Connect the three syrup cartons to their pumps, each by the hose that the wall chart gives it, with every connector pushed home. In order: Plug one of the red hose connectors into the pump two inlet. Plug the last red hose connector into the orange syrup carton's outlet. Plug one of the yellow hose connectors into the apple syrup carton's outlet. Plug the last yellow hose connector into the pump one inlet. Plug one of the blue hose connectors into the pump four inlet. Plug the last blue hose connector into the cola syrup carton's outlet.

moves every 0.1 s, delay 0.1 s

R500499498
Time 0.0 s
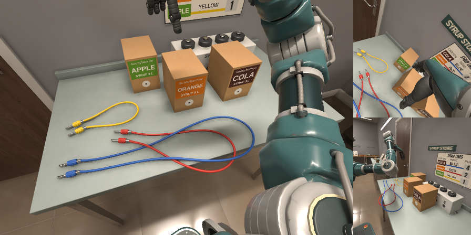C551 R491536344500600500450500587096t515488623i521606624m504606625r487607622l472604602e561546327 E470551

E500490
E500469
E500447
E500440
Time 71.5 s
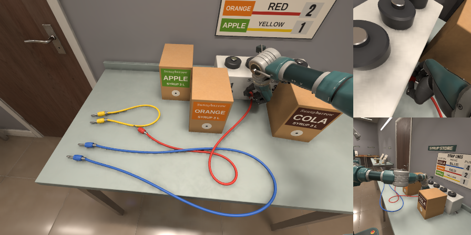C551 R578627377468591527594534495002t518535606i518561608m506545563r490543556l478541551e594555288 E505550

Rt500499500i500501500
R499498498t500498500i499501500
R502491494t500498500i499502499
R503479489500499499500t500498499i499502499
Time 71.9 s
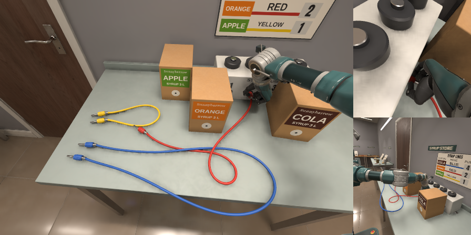C550 R578627378468591527594534495006t518533606i518563608m506545563r490543556l478541551e595555288 E505550

R498465486500494498500t499492500i499506500m500499504r500499502l500499502
R489456487499489497500m500499507r500498506l500498505
R481452492499485496500m500498507r500498504l500499504
R475454496499483495500m500500506r500497504l501498503
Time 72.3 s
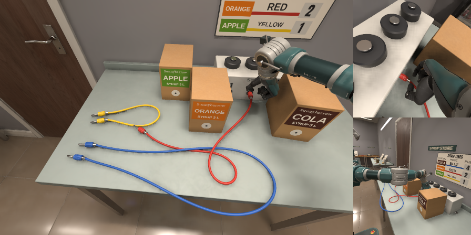C550 R576612373469592523595531505015t518526606i517569608m506543568r490542559l478540554e598547284 E505550

R469459497498482495500m500500505r500498504l501499504
R464464497498482494500t499499500
R460468495499482494500l500501503
R457470494499482494500r500500502l500500501
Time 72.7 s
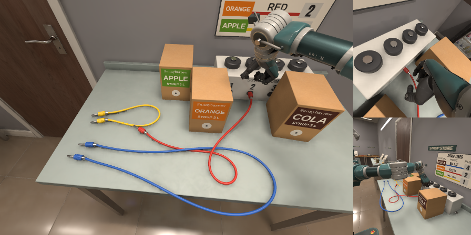C550 R563595372472595513593524529016t517525606i517569608m506543574r490539564l479539558e595539286 E505550

R456472493499482494500l500500501
R455473493499482493500r500501501
R454474492500482493500r500501501
R453475491501482494500e479481508
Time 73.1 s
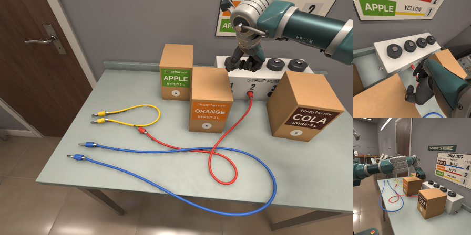C550 R545584369479598505584516552016t517524606i517569608m506543574r490540565l478539559e588533290 E505550

R453476491501483494500e478482508
R454476491501483493500
R454479492502483493500
R457483492503484494500
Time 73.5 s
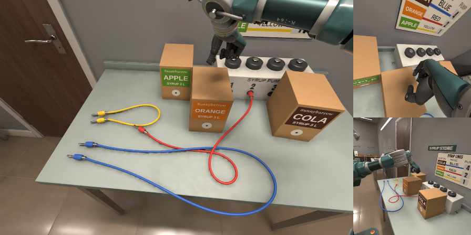C550 R526573365487599502569507572016t517524606i517569608m506543574r490540566l478539559e578525293 E505550

R466491492503488495500
R476497493503492497500
R487500496502496499500
R495500498
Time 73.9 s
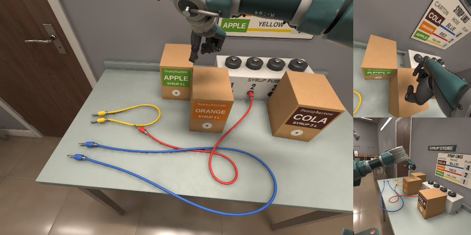C550 R514570363493600505557500582016t517524606i517569608m506543574r490540566l478539559e574523295 E505550

hold
hold
hold
B499501500
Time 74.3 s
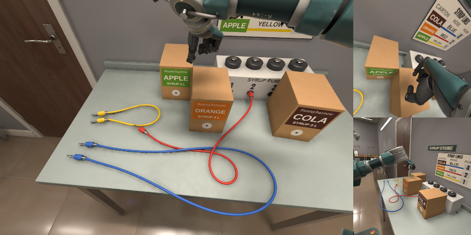C550 R514570363493600505556500583016t517524606i517569608m506543574r490540566l478539559e574523295 E505550

B496507500
B489517500
B481529500
B474539501
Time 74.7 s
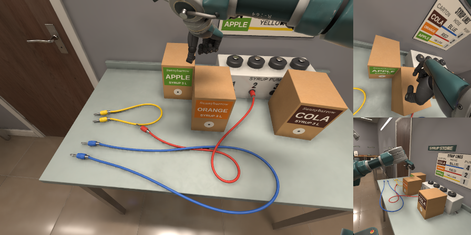C551 R513571362492600505556500583016t517524606i517569608m506543574r490540566l478539559e572523294 E505550

B469547501
B467552500
B466553500
B468550500
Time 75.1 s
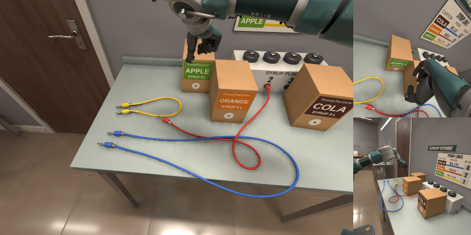C550 R513570363493600505556500583016t517524606i517569608m506543574r490540566l478539559e574523295 E505550

B471545501
B476537500
B482527500
B490515500
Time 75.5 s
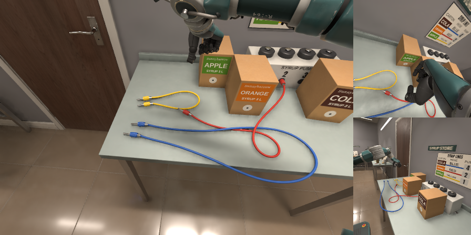C550 R514570363493600505556500583016t517524606i517569608m506543574r490540566l478539559e575523295 E505550

hold
hold
hold
hold
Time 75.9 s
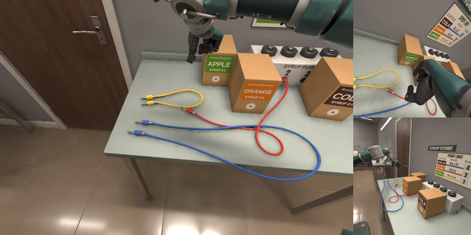C551 R514571363493600505556500583016t517524606i517569608m506543574r490540566l478539559e573523294 E505550

hold
hold
hold
hold
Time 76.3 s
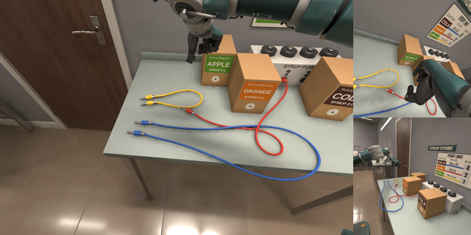C550 R514570363493600505556500583016t517524606i517569608m506543574r490540566l478539559e574523295 E505550

E498499
E483494
E455485
E423475
E402469
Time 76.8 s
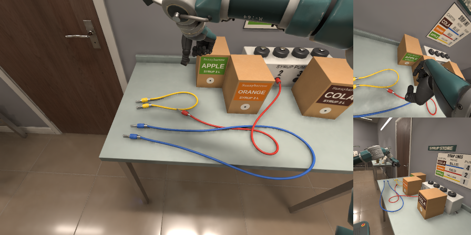C549 R500571363492600504548500588016t517524606i517569608m506543574r490540566l478539559e567524301 E499548

E403469
R499499498 E426476
hold
hold
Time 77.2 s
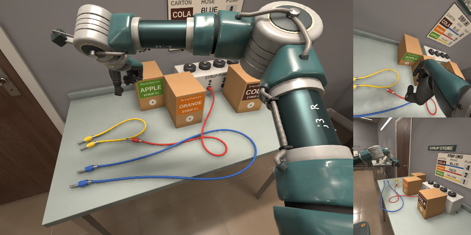C542 R449574353491600501512500599016t517524606i517569608m506543574r490540566l478539559e534527320 E478541

hold
hold
hold
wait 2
R499511499
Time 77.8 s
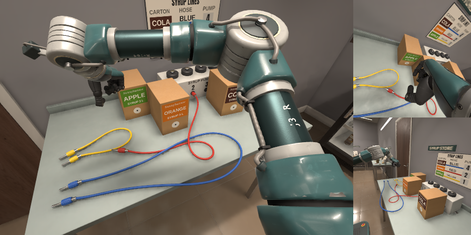C541 R444574351491600501508500600016t517524606i517569608m506543574r490540566l478539559e530527321 E476540

R499524499
R498537499
R498545498
R498550497
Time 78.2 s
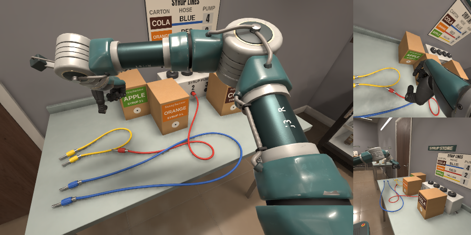C541 R444586351491600501508500600016t517524606i517569608m506543574r490540566l478539559e529533324 E476540

R499551497
R499552498
R500552499
R499549499
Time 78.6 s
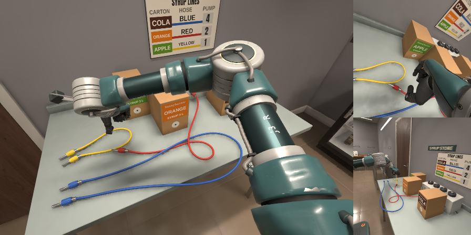C541 R444608351491600501508500600016t517524606i517569608m506543574r490540566l478539559e527544326 E476540

R499544499
R499534499
R499523499500499500500
R500511499
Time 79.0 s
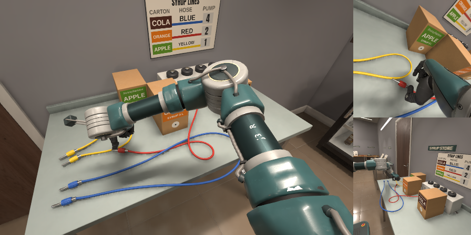C541 R444625351491600501508500600016t517524606i517569608m506543574r490540566l478539559e525552327 E476540

R500503499
hold
hold
R498503492t500494500i500506499
R497506486t498489503i498511502
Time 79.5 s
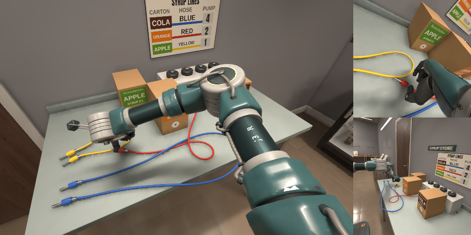C541 R444627351491600501508500600017t517524606i517569608m506543574r490540566l478539559e525553327 E476540

R497510484t498485511i498516511
R498512487t499486515i499515517
R499515492t501489514
R500515497t503494508
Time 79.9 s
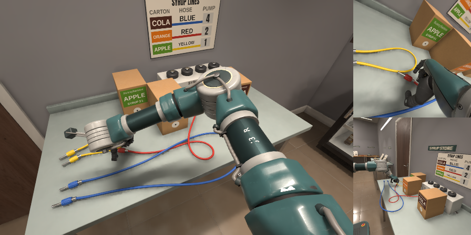C541 R443632346491600501508500600043t515508619i515589622m506543574r490540566l478539559e523556327 E476540

R501511505t501499503i500501502
R502506513t501499501
R502502518
R501500518t499499500
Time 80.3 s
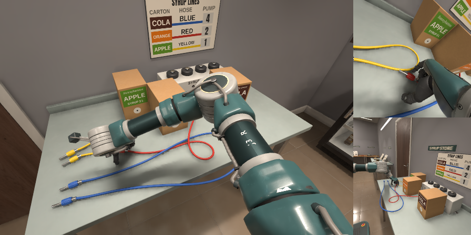C541 R443636349491600501508500600047t517504624i515590626m506543574r490540566l478539559e524558327 E476540

R500500511t498500500
Rt498500500
R500500499
Ri500501499
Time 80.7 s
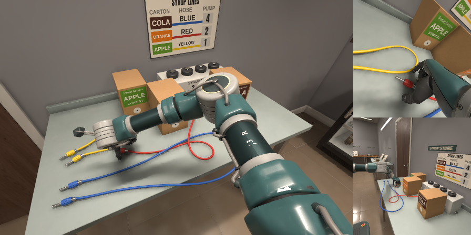C541 R443636353491600501508500600048t515504624i515590626m506543574r490540566l478539559e524558327 E476540

hold
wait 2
R500500499
Ri499501500
hold
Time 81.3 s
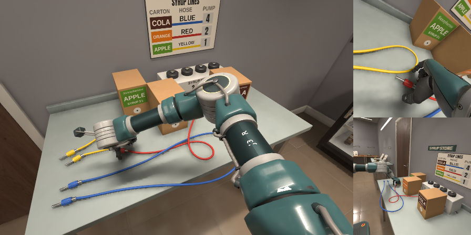C541 R444636353491600501508500600048t515503624i515591625m506543574r490540566l478539559e524558327 E476540

hold
R499500498t500503497i500494492
R499500497t500508490i501488483
R499500496t501512483i502488484
R499500495i502490490
